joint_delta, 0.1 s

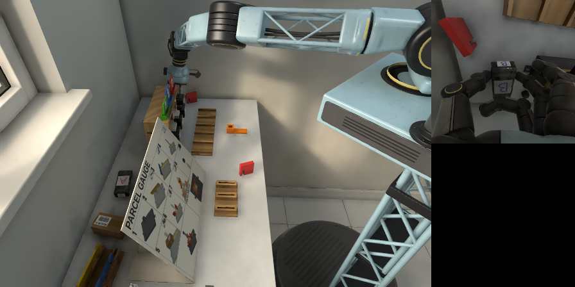R joints -33 91 -58 58 -96 -65 14, 909 188 66, 3 18 -98, -77 63 9, 49, tips 0 -37 176, 30 67 179, 0 35 181, -30 -25 119. Torso joints 729. Base. Camera -110 814 840, 57 -48 -67, -65 -76 0

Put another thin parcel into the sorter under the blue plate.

R494477498535501494482485t500512497i500500500m500485497r500500500 B500500500
